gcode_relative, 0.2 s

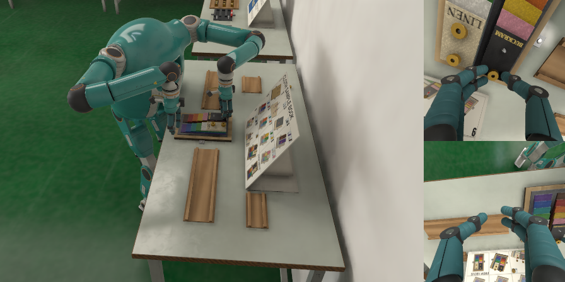R 434 -246 997, 0 1 -100, -57 82 0, 23, tips 0 -21 145, 12 19 146, -12 20 147. L 439 50 912, 0 0 -100, -84 54 0, 22, tips 0 20 145, 12 -19 146, -12 -19 146. Base. Camera 1231 -956 1813, -50 58 -64, 75 66 1

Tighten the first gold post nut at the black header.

T1 G91 G1 X0.0 Y0.0 Z0.0 A0.0 B0.0 C0.0 S24.0
T2 G91 G1 X-0.6 Y-0.9 Z1.1 A0.0 B0.0 C21.8 S22.3
